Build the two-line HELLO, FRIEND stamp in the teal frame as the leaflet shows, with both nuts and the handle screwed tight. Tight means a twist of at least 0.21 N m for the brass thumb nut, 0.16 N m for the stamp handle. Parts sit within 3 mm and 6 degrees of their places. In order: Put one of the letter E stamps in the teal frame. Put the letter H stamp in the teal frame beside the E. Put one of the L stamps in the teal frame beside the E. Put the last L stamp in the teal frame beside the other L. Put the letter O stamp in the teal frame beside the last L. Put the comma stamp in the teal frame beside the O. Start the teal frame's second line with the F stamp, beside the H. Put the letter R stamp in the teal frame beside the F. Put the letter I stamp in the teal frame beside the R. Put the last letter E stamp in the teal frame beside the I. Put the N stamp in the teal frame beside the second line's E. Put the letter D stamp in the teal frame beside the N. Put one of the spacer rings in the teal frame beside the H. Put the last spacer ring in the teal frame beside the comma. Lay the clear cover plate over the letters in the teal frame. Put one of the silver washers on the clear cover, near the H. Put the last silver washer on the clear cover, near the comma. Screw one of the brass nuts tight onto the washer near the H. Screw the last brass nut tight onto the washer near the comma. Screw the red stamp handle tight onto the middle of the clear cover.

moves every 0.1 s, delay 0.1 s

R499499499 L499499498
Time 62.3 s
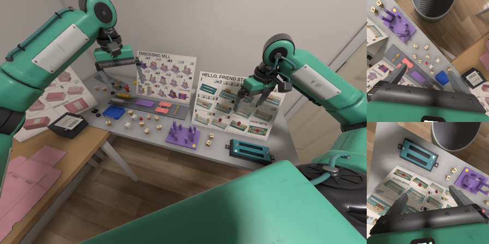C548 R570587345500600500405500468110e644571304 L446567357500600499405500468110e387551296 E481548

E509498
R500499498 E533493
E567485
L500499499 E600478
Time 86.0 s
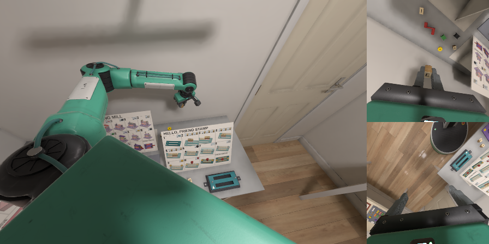C552 R634586256500600499413500549110e653569173 L500636389483595526415500447017e418569357 E529552

L499499499
hold
hold
hold
L500495497500503500500
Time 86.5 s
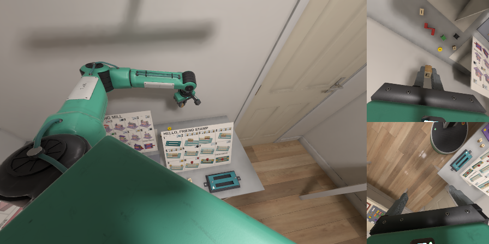C552 R634586256500600499413500549110e653569173 L500636389484595526415500447017e418568357 E529552

L501491494500506500500
L502486490500510500500
L504482488499513500500
L505479486499515499500
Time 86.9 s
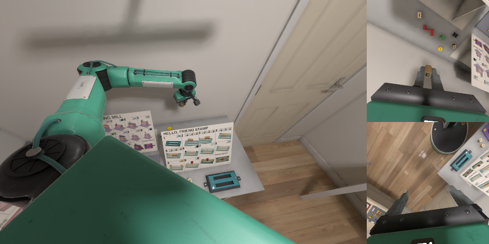C552 R634586256500600499413500549110e653569173 L501631386487595527410500457017e417567357 E529552

L506478484499517499500
L506478483498518500500
L507480483498517500500e497489500
L507484483499517500500
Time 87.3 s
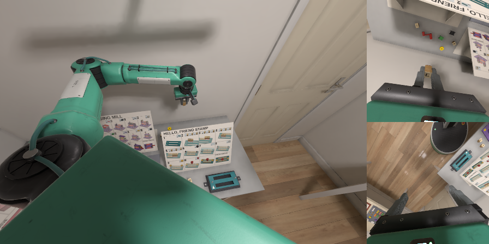C552 R634586256500600499413500549110e653569173 L504622379494596527402500481017e414564357 E529552

L506486483499518500500
L506489482499518500500
L506490481499518500500
L505492480499518500500
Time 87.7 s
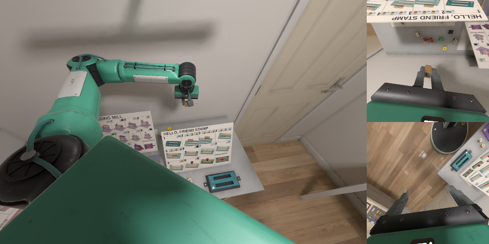C552 R634586256500600499413500549110e653569173 L507618372502596527400500507017e413561356 E529552

L505494480499517500500
L505495479499517500500
L506496479499518500500
L506497479499518500500e502495501
